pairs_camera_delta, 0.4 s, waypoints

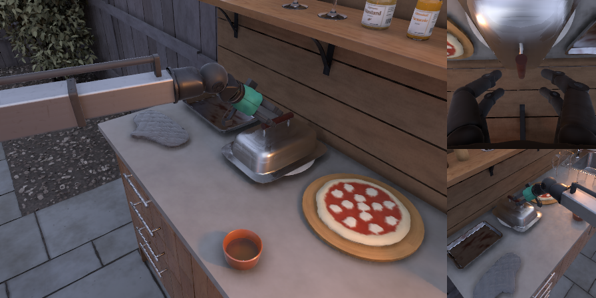R 126 -107 953, 62 25 74, -59 -48 65, 65, tips 18 -40 146, 18 41 147, -18 41 147, -18 -41 147. Camera 656, 0 -81 -59

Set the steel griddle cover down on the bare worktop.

position x=+10 y=+6 z=+17 rotation rx=-2.4 ry=-1.6 rz=+3.0 grip=-1 thumb thumb_x=+0 thumb_y=+0 thumb_z=+0 index index_x=+0 index_y=+0 index_z=+0 middle middle_x=+0 middle_y=+0 middle_z=+0 ring ring_x=+0 ring_y=-1 ring_z=+0
